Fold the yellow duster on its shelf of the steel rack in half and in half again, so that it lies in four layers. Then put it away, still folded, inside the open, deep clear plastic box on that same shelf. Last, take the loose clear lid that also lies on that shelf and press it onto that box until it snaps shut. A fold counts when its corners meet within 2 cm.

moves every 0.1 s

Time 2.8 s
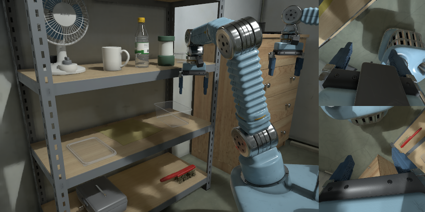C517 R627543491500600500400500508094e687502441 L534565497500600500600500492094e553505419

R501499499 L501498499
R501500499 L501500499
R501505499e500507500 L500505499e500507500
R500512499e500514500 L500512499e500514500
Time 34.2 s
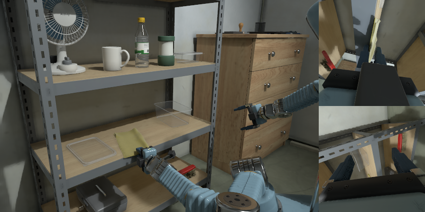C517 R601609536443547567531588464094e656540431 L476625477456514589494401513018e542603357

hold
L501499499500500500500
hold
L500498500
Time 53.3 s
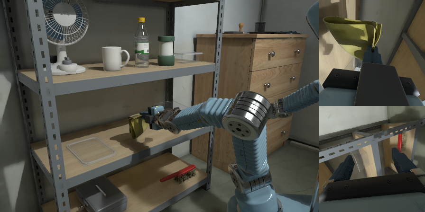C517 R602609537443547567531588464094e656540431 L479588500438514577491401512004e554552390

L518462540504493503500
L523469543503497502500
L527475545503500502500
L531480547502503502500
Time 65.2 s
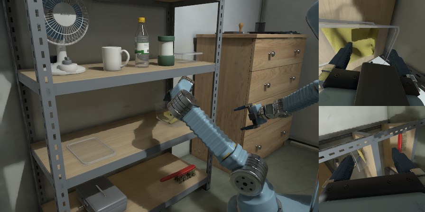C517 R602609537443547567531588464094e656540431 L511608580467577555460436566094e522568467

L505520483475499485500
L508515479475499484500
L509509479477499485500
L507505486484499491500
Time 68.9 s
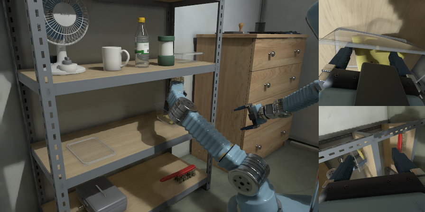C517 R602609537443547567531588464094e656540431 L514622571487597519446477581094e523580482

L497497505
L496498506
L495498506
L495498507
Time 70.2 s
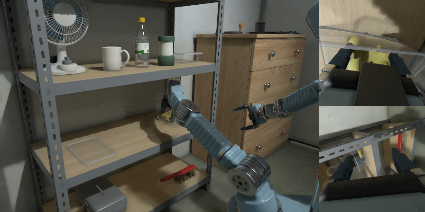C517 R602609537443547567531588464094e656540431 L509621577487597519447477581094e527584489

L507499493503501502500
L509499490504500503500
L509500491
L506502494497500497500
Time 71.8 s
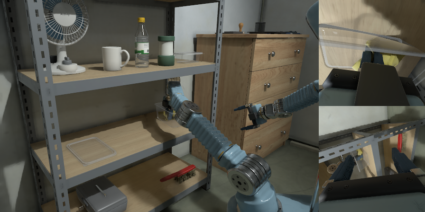C517 R602609537443547567531588464094e656540431 L511624578491598515447483583010e530587493

L500500500500500500495
L500499500500500500495
hold
L500500500
hold
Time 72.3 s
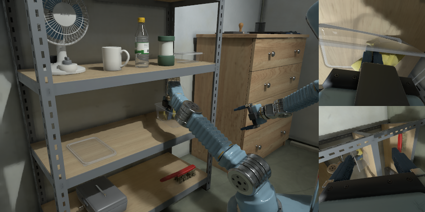C517 R602609537443547567531588464094e656540431 L511624578491598515447483583007e530587494

L500500500
hold
hold
L501499500
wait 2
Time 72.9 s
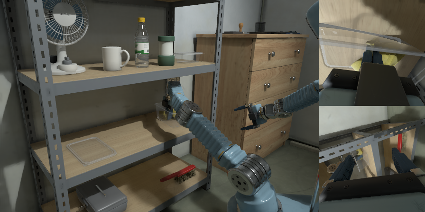C517 R602609537443547567531588464094e656540431 L511624578491598515447483583007e531587494

hold
L501489500507500505500
L502478501514501509500
L502471501519501512500
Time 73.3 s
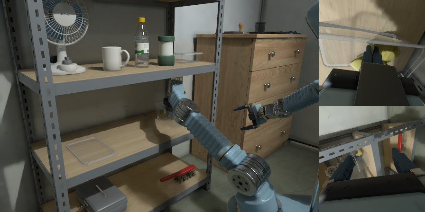C517 R601609537443547567531588464094e656540431 L511619579483595527449468580007e526582487

L502470503521502513500
L502470503523503514500e487474457
L501470503525503515500
L501468502527502516500
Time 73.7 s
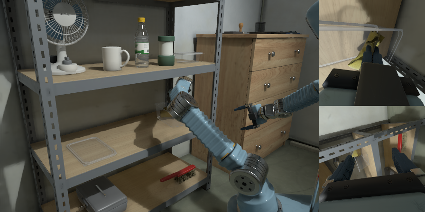C517 R602609537443547567531588464094e656540431 L511608580466576556462435565007e521571470

L502466501527501515500
L503461498526501515500
L504457495525501514500e516473471
L505453492524501514500e518476474
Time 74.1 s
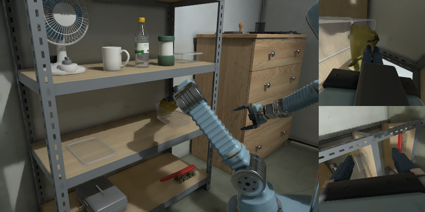C517 R602609537443547567531588464094e656540431 L512592579454542578479409536007e526558456

L506453490523500513500e518480478
L507453488521500512500e517483481
L508456488519500511500
L506471492512500507500
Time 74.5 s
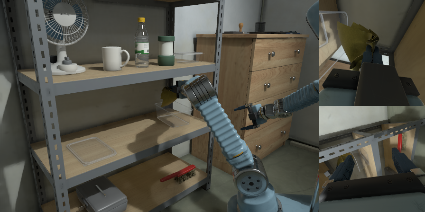C517 R602609537443547567531588464094e656540431 L515574575450511586495401510007e534550447

hold
hold
hold
hold
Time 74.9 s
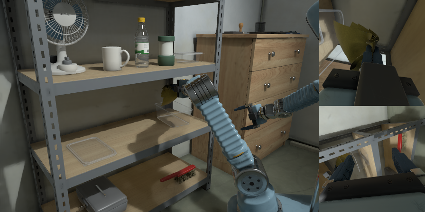C517 R602609537443547567531588464094e656540431 L515573575450509586496400508007e535550447

hold
hold
hold
hold
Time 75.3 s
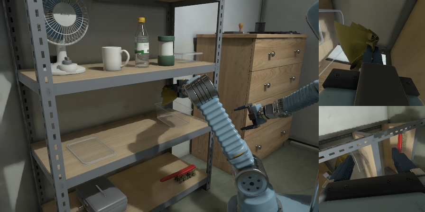C517 R602609537443547567531588464094e656540431 L515573575450509586496400508007e535550447

hold
hold
hold
hold
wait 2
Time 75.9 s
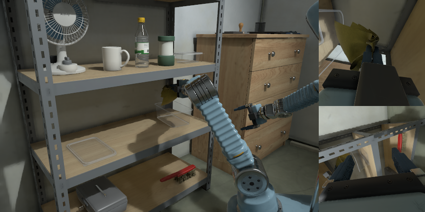C517 R602609537443547567531588464094e656540431 L515573575450509586496400508007e535550447

Le510495501
Le518490501
Le520490501
Le515493501
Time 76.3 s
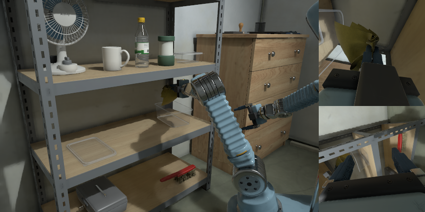C517 R602609537443547567531588464094e656540431 L515574575450509586496400508007e540547447

Le511495501
hold
Le507497501
hold
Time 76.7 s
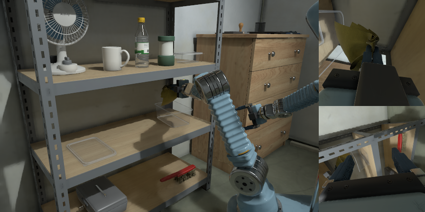C517 R602609537443547567531588464094e656540431 L515574575450509586496400508007e544545447

Le506497501
hold
L501497499
Le504499501
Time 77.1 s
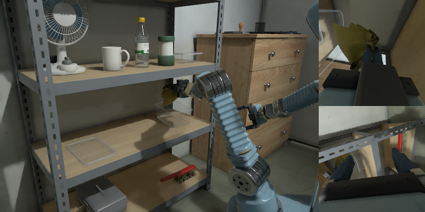C517 R602609537443547567531588464094e656540431 L515574575450509586496400508007e546544447

hold
hold
Le504498502
hold
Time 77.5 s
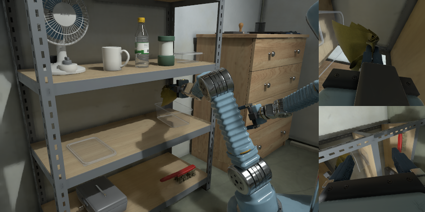C517 R602609537443547567531588464094e656540431 L515573575450509586496400508007e547544448

hold
hold
Le505499502
hold
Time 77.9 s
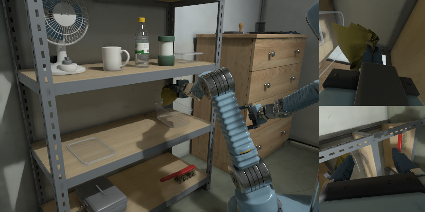C517 R602609537443547567531588464094e656540431 L515574575450509586496400508007e548543448

hold
hold
hold
hold
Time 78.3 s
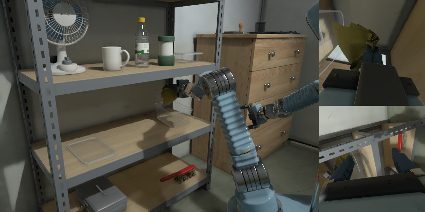C517 R602609537443547567531588464094e656540431 L515573575450509586496400508007e549543448

hold
hold
hold
hold
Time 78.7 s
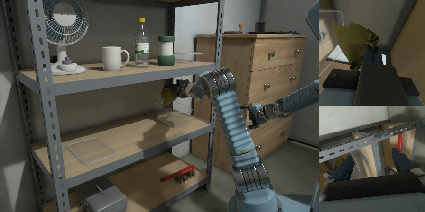C517 R602609537443547567531588464094e656540431 L515573575450509586496400508007e549543448

hold
L494489490504504502500
L486482479507508503500
L478483466506511502500
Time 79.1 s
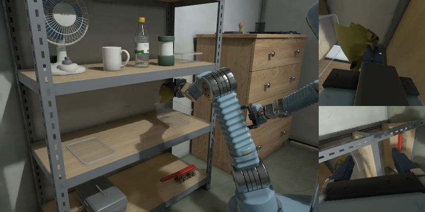C517 R601609537443547567531588464094e656540431 L511569569456503590499400502007e548543443

L476491460502512501500
L473496454500513500500e488505453
L473499452498513500500e479512449
L474503451496512500500e464525443
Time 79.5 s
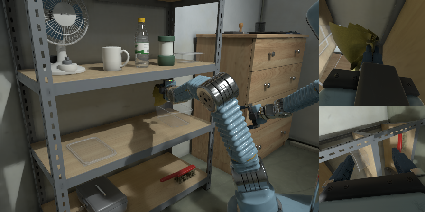C517 R602609537443547567531588464094e656540431 L500568551473503596499400503007e543545424

L474506451495511500500e446547436
L474511453493511499500
L475516457491510499500
L478521459489511501500
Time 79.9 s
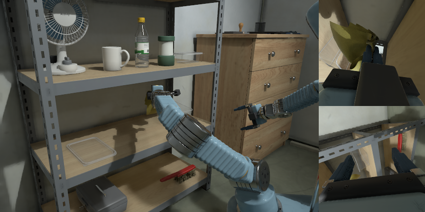C517 R601609537443547567531588464094e656540431 L490574532486513598500401514007e519570399

L482525459487513503500
L486531461484515505500
L489534464482515507500
L488536466480515508500
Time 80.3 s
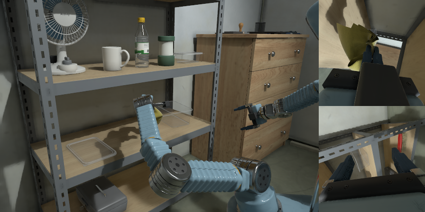C517 R602609537443547567531588464094e656540431 L483588517504535593512407535007e506598393

L488536469480514510500
L487535472481513512500
L485534475481512513500
L483532477482511514500
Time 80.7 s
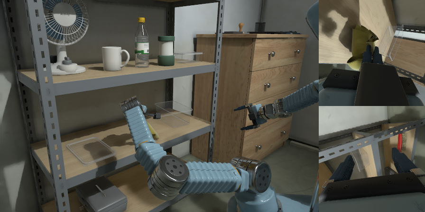C517 R602609537443547567531588464094e656540431 L477604506511560579533423554006e505600394

L483529479483511515500e498493508
L481525480484510514500e497493510
L479522481484510513500e497492512
L478519481485509511500e498492511
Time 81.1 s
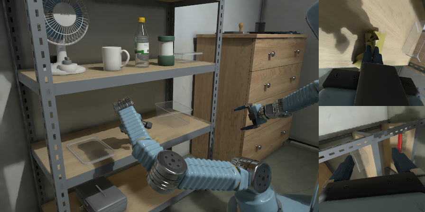C517 R602609537443547567531588464094e656540431 L469615498509578562555444562007e504598398

L479516481486508510500e498492511
L478512481487507508500
L478510482489505506500
L485505488493503504500
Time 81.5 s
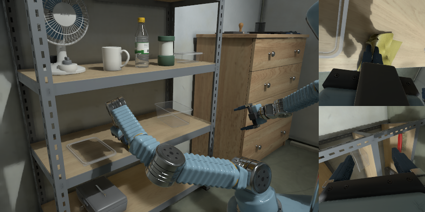C517 R602609537443547567531588464094e656540431 L460621491506587548565460565007e503595402

L494501495
hold
L501498500499500500500
hold
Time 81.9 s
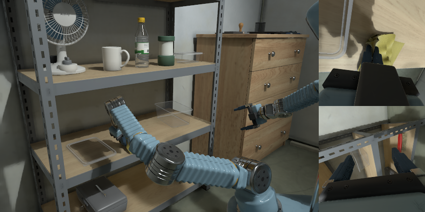C517 R602609537443547567531588464094e656540431 L459621490505588546566462565006e503594403

hold
hold
L501498494500504501500
L501498489500508501500
